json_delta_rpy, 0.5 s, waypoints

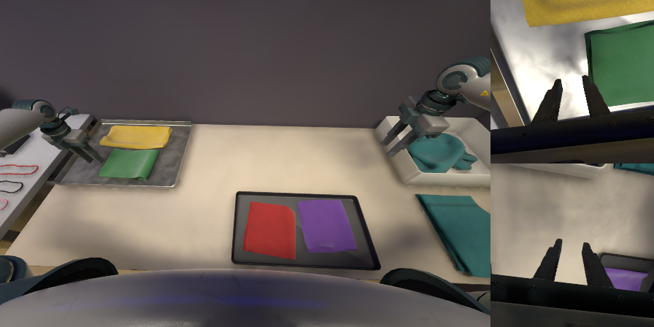R 538 -492 182, 0 -1 -100, -100 1 0, 39. L 549 668 44, 0 -1 -100, -5 -100 1, 39. Base. Camera 126 3 661, 57 2 -82, 3 -100 0

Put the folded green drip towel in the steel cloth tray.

{"right": {"position": {"x": -0.1, "y": 0.0, "z": -0.3}, "rotation": {"roll": 0.1, "pitch": 0.0, "yaw": 0.0}}, "left": {"position": {"x": 0.0, "y": 2.9, "z": 35.8}, "rotation": {"roll": 0.5, "pitch": 0.2, "yaw": 0.0}}, "base": {"forward": -0.1, "left": 0.2, "turn_left": 0.0}}
